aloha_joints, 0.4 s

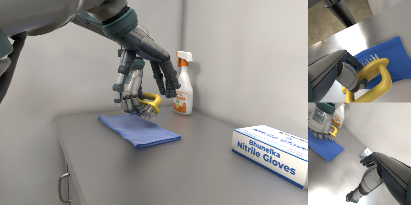R joints 112 37 96 103 52 98 -156, 536 -20 184, 0 1 -100, 97 25 0, 93, tips 15 -10 122, 21 103 119, 4 105 123, -12 106 119, -28 102 98. L joints 141 0 -7 73 30 -85 -134, 608 273 83, 50 27 -82, 72 39 57, 32, tips 15 -20 122, 21 -67 123, 4 -67 123, -12 -69 119, -27 -67 108. Torso joints 734. Camera 378 -497 276, 35 91 -21, 94 -35 3
[2.468, 0.003, -0.114, 1.267, 0.517, -1.477, -2.340, 0.35, 0.015, -0.020, 0.122, 0.021, -0.067, 0.123, 0.004, -0.067, 0.123, -0.012, -0.069, 0.119, -0.027, -0.067, 0.108, 1.956, 0.640, 1.672, 1.793, 0.912, 1.707, -2.726, 1.00, 0.015, -0.010, 0.122, 0.021, 0.103, 0.119, 0.004, 0.105, 0.123, -0.012, 0.106, 0.119, -0.028, 0.102, 0.098, 0.734]

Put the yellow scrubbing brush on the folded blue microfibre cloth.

[2.542, -0.009, -0.120, 1.475, 0.344, -1.097, -2.636, 0.18, 0.016, -0.031, 0.120, 0.021, -0.061, 0.122, 0.004, -0.065, 0.123, -0.012, -0.069, 0.119, -0.027, -0.067, 0.108, 1.955, 0.640, 1.672, 1.793, 0.912, 1.706, -2.726, 1.00, 0.015, -0.010, 0.122, 0.021, 0.103, 0.120, 0.004, 0.105, 0.123, -0.012, 0.106, 0.119, -0.028, 0.102, 0.098, 0.734]
